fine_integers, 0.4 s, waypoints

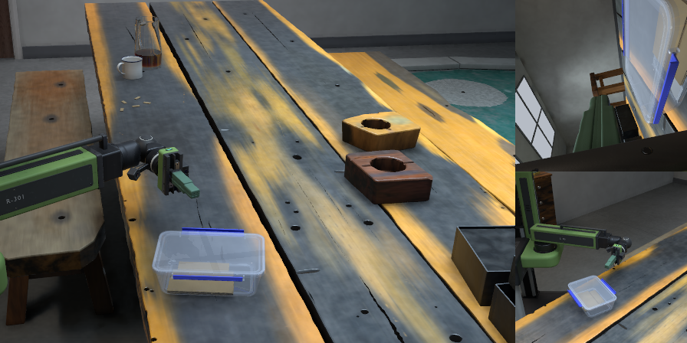R 481 -386 163, -43 -90 -7, 1 7 -100, 0. Camera -810 -1292 969, 79 44 -43, 51 -86 4
48138,-38584,16322,-4390,-20417,19034,0

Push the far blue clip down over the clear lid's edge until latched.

51976,-42120,7322,-4281,-24531,15935,9
